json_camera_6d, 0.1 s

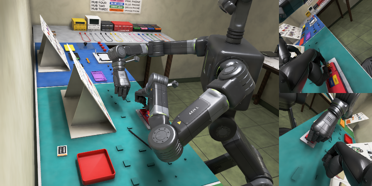R -80 23 1157, -11 87 47, 38 48 -79, 0, tips 21 44 80, 18 48 125, 6 44 75, -10 40 66, -23 38 60. L 27 74 1148, -12 87 48, 39 48 -79, 0, tips 17 -36 106, 19 -56 108, 7 -45 67, -10 -41 60, -22 -41 54. Base. Camera 634, 12 -88 -47
{"right": {"position": [-0.080, 0.023, 1.157], "rotation": [0.919, -0.089, 0.385, 0.378, 0.480, -0.792], "gripper": 0.000, "thumb": [0.021, 0.044, 0.080], "index": [0.018, 0.048, 0.125], "middle": [0.006, 0.044, 0.075], "ring": [-0.010, 0.040, 0.066], "little": [-0.023, 0.038, 0.060]}, "left": {"position": [0.027, 0.074, 1.148], "rotation": [0.914, -0.090, 0.395, 0.387, 0.482, -0.786], "gripper": 0.000, "thumb": [0.017, -0.036, 0.106], "index": [0.019, -0.056, 0.108], "middle": [0.007, -0.045, 0.067], "ring": [-0.010, -0.041, 0.060], "little": [-0.022, -0.041, 0.054]}, "base": [0.000, 0.000, 0.000]}

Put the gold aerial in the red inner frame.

{"right": {"position": [-0.080, 0.023, 1.157], "rotation": [0.919, -0.089, 0.385, 0.378, 0.480, -0.791], "gripper": 0.000, "thumb": [0.021, 0.045, 0.080], "index": [0.017, 0.048, 0.124], "middle": [0.006, 0.043, 0.075], "ring": [-0.010, 0.040, 0.067], "little": [-0.023, 0.038, 0.060]}, "left": {"position": [0.026, 0.071, 1.152], "rotation": [0.915, -0.090, 0.394, 0.386, 0.482, -0.786], "gripper": 0.000, "thumb": [0.018, -0.038, 0.105], "index": [0.019, -0.053, 0.106], "middle": [0.007, -0.045, 0.067], "ring": [-0.011, -0.041, 0.059], "little": [-0.021, -0.040, 0.055]}, "base": [0.000, 0.000, 0.001]}
